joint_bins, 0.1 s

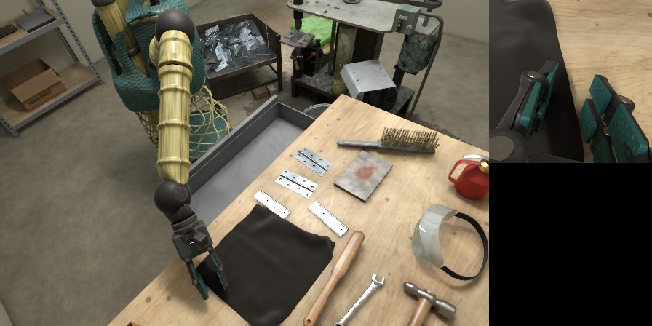R joints 151 42 -81 70 -111 28 -58, 308 -1234 931, 29 -68 -68, -92 -39 0, 38. Torso joints 409. Camera 469 -1481 1673, -7 63 -77, 99 -4 -13

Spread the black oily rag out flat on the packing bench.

128 128 128 129 128 128 127 65 128
